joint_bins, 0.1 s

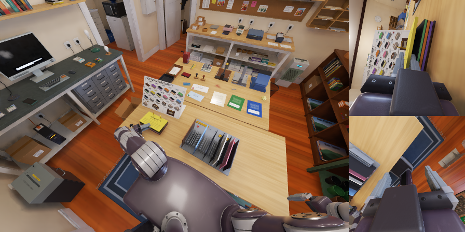R joints 50 13 13 125 0 28 -16, 255 -417 307, 1 -1 -100, -56 -83 0, 94. L joints 81 119 -6 38 -109 -94 -58, 325 510 55, 88 -47 -9, -12 -3 -99, 18. Torso joints 901. Base. Head 33 54. Camera 2 41 914, 50 32 -81, 54 -84 0

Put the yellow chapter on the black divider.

128 128 128 128 128 128 128 255 133 125 130 132 124 127 125 50 128 128 128 128 128 128
